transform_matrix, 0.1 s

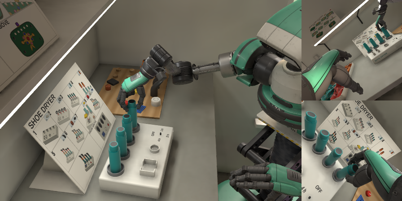R 616 -280 160, 1 -2 -100, 94 -34 2, 28, tips 15 25 124, 24 67 125, 6 68 125, -10 43 56, -22 42 51. L 553 246 192, 41 -46 -79, -53 59 -62, 96, tips 15 12 123, 21 -106 124, 4 -106 125, -13 -107 122, -28 -104 102. Base. Camera 1053 578 806, -43 -72 -54, -86 51 1
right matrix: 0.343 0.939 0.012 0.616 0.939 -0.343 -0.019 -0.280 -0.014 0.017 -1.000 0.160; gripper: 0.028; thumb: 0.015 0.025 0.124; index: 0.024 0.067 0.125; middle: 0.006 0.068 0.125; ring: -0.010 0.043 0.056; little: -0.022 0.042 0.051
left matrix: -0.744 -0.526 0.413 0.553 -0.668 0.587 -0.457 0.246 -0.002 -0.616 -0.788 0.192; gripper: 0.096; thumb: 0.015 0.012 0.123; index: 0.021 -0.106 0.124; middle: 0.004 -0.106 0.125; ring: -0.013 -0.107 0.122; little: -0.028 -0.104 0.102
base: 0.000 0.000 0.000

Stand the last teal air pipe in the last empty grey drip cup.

right matrix: 0.343 0.939 0.012 0.617 0.939 -0.343 -0.019 -0.280 -0.014 0.018 -1.000 0.156; gripper: 0.013; thumb: 0.017 0.049 0.116; index: 0.023 0.055 0.122; middle: 0.005 0.056 0.121; ring: -0.010 0.044 0.055; little: -0.021 0.042 0.051
